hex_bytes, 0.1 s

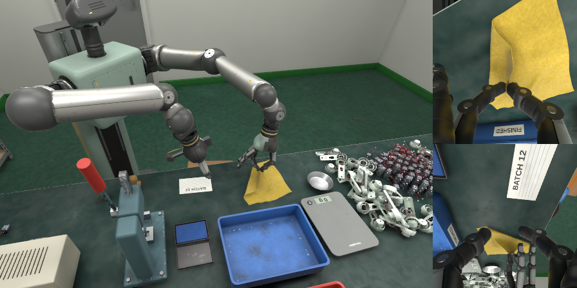R -34 619 583, 29 95 10, -33 0 94, 36, tips 0 -28 144, 23 102 129, 0 26 147, -23 102 129. L 174 694 666, -13 97 -20, 97 7 -25, 0, tips 0 11 146, 23 -85 143, 0 -4 148, -23 -80 144. Camera 759, 0 65 76, 100 0 0

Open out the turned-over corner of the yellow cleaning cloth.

800800800800800800B6B80080080080080080080080080080080080081076480182D84C83FFF0800800800800800800800800800800800800
